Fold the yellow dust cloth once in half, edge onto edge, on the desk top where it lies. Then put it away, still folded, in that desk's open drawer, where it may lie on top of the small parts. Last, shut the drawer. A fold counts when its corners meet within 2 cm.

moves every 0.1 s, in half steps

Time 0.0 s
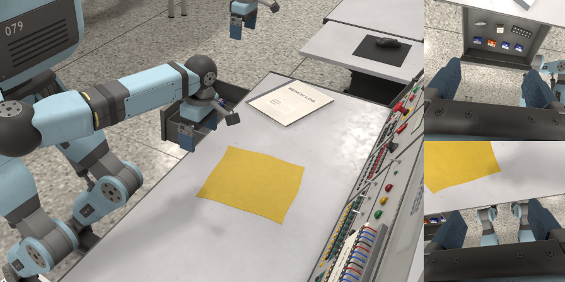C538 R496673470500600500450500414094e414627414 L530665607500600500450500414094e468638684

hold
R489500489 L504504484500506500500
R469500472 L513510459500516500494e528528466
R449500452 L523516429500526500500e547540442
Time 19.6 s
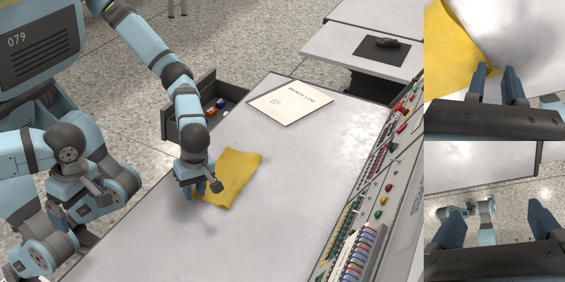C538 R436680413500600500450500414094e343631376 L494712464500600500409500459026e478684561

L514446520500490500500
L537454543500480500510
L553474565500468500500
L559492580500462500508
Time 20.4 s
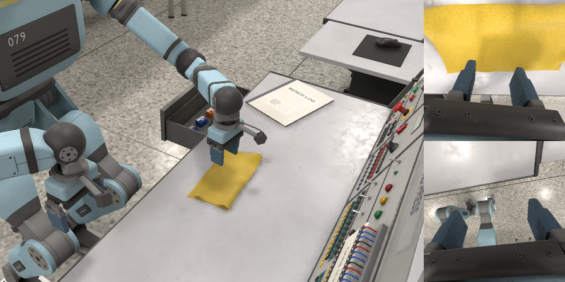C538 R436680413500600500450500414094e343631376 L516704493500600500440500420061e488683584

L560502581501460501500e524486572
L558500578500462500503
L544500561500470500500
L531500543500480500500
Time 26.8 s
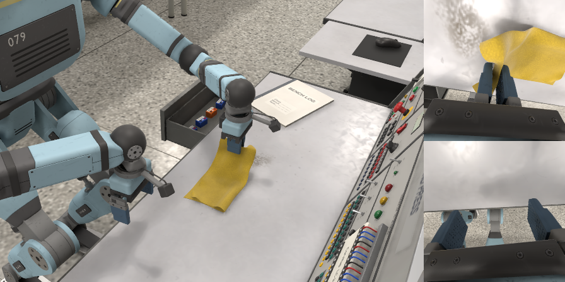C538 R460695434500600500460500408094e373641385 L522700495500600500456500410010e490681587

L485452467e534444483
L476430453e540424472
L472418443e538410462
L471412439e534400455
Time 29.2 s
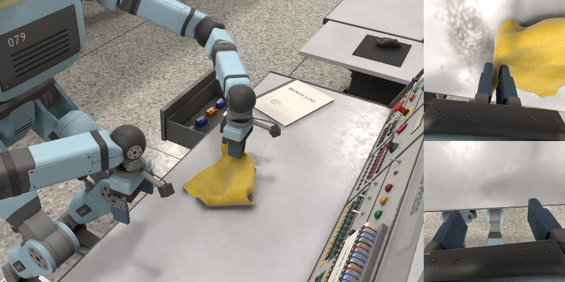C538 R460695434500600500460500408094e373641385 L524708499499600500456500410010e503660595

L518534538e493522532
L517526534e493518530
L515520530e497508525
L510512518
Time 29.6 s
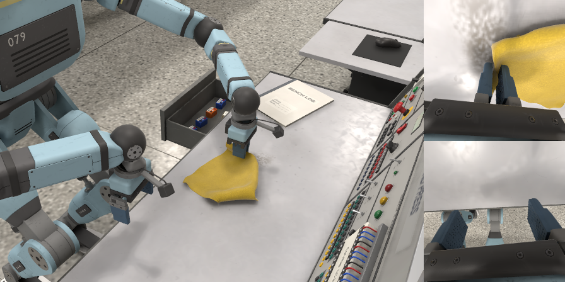C538 R460695434500600500460500408094e373641385 L527713505500600500456500410010e501663602

hold
hold
hold
R507502510500512500500 L503500506500500500518
R514504520500526500494 L506500511500500500540
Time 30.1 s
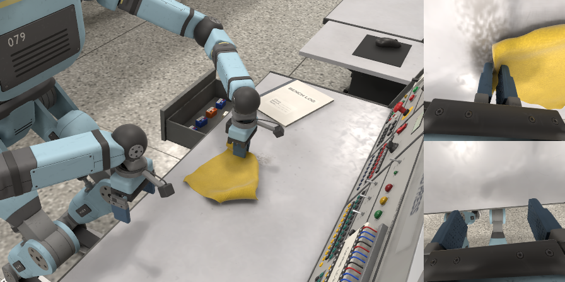C538 R461695435500600500454500411094e374641385 L527713507500600500456500410013e501663603

R520504528500538500500 L508500517
R522504531500546500494 L511498520500500500536
R524506535500550500500 L511488520
R525506537500550500497 L508476520
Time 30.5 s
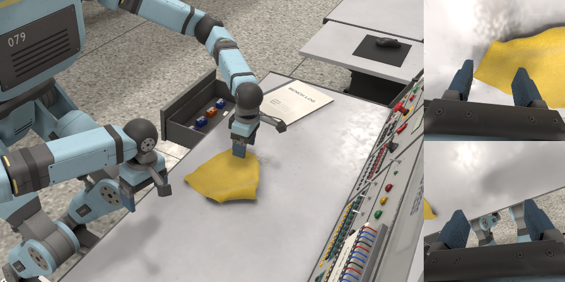C538 R466697442500600500426500432081e380644389 L530712511500600500456500410060e502662606

R525506537500550500500 L504458521
R525504537500550500496 L501450521500506500500
R524504535500550500500e534508523 L500466514500528500500
R524506535500550500496e532504521 L497488508500550500500
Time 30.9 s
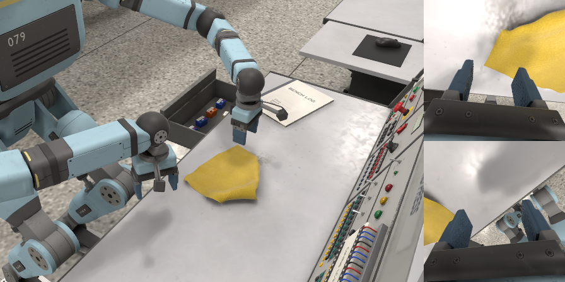C538 R472698450500600500406500465073e388646394 L530704515500600500444500417060e503659611

R527506535500550500500e532510524 L496500504500562500500
R525506537500550500496 L497500503500564500500
R524506535500550500500 L496500504501564501500
R524504535501550499497 L493502504501564501500e504486504
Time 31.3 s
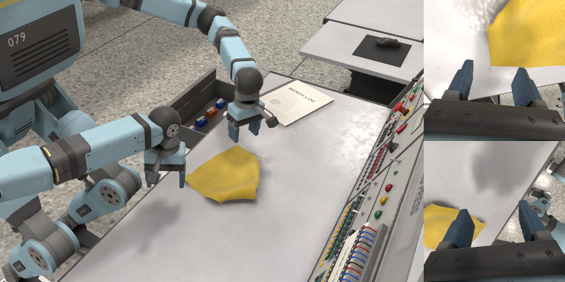C538 R477699458499600500400499503066e395649400 L529704515500600501411500454060e504656612

R525504537501550499500 L493504504500564500500e504486507
R525506537500550500496 L493504504500566500500e503490506
R524508535500550500500 L493504504500566500500e503492506
R524508535499550499497 L492506503500564500500e503492506
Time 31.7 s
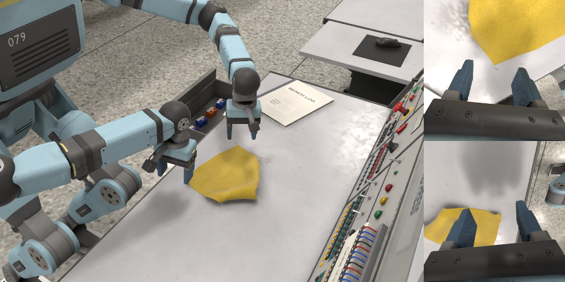C538 R483700466500600500409500541059e401652406 L527705516500600501400500503060e504654613

R522508531499548499500 L492506503500564500500
R524508530500544500500 L493506504500564500500
R524514530500530500500 L493504504499562501500
R524518533500514500500 L493504504501558501497
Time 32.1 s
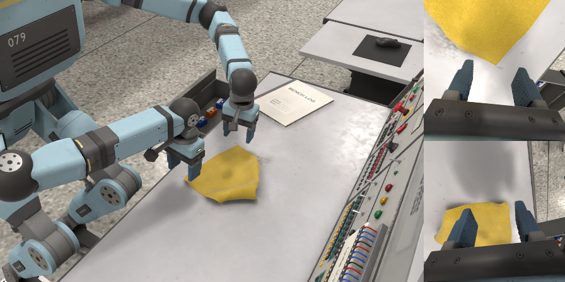C538 R488703473500600500423500564059e407655413 L525706517500600500413500549060e505653615

R524520533 L494504503501546501500
R522520528 L496502501500530500500
R514514517 L499500501500516500500
L500500500
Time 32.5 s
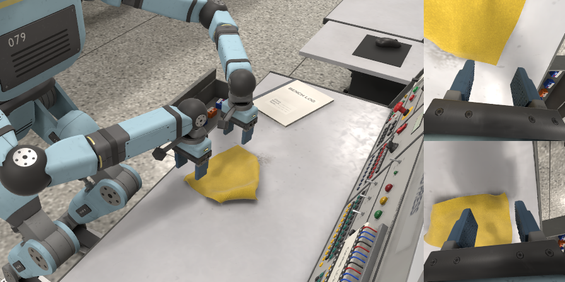C538 R492706478500600500424500565059e411657419 L525706518500600501424499565057e505652615

hold
hold
hold
hold
R499514501500496500500 L507516499500506500500
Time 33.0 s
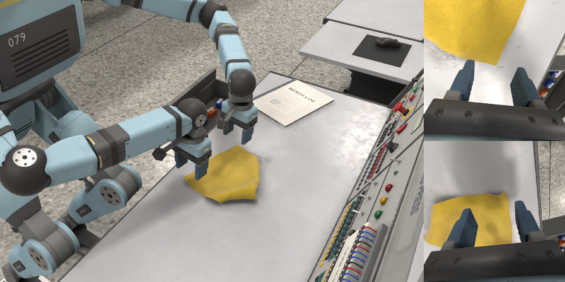C538 R492707478500600500424500565059e411657419 L525707517500600501424499566057e505652615

R497542503500490500500 L518542493500520500500
R497558503500490500500 L520554492500522500500
R499552501 L511548497
R499536501 L501532501
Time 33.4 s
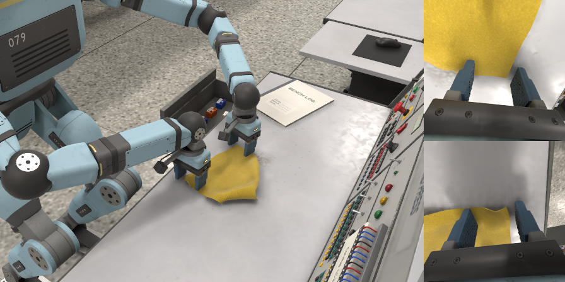C538 R491717479500600500420500560059e411661421 L528716516500600501432499573057e504656612

R499518499 L499516501
R499514499 L500512500
L500510500
R499512499 L500508500
L500508500501502501500
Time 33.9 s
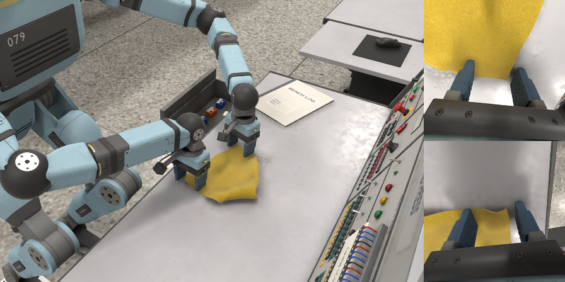C538 R491718479501600499420501560059e410661421 L528717516501600500432500573057e504657612

hold
hold
R500512497503500503489 L500508500501500501491
R503510497 L501508499
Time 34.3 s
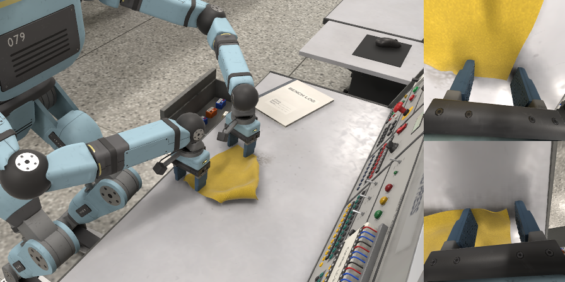C538 R491718479501600499420501560055e410661421 L528717516501600500433501574057e504657612

R504510496500500503484 L504508496501500501482
R506510494 L507508493
R507510493503500503490 L509508494503500503490
R510510490 L510508493
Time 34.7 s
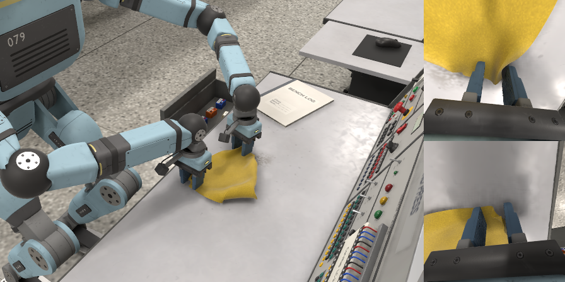C538 R493717478501600500420501560029e411661421 L529717515500600500433500574029e504657611

R509510492501500501490 L509510492501500501490
R509510492 L509508492
R509510492500500503491 L507508493501498501491
R510510490 L509508492
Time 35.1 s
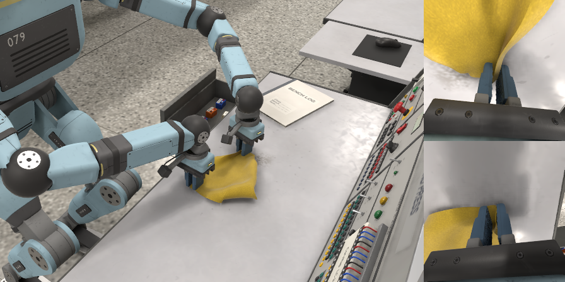C538 R495717476500600500420501560011e411660422 L530717513500600500432500574010e504657608

R509510492501500501494 L510508493501500499495
R510510493500500500494 L510508493501500499495
R510510493 L507510493
R507510493 L507510493501500501500
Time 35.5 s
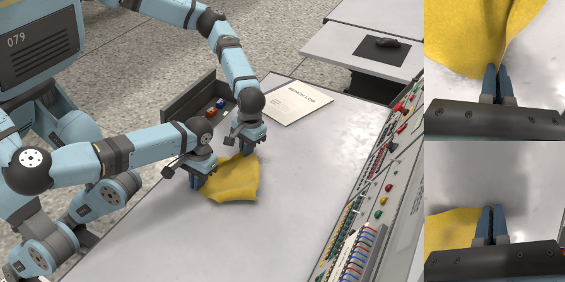C538 R496717475501600500420501560003e412660422 L532717512501600500432500574003e504657606

hold
hold
hold
hold
R506486494501500501500 L504488501500496500500
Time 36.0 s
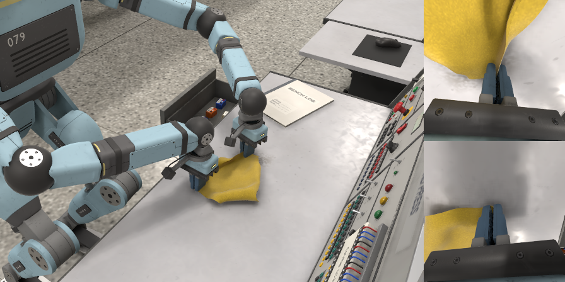C538 R497717475501600500420501560003e412660422 L532717511500600500433500574003e504657606

R511464492501498501500 L506464503500494500500
R516438493 L506438503500492500500
R514424494500496500500 L501422504500488500500
R514414494500494500500 L501414507500486500500
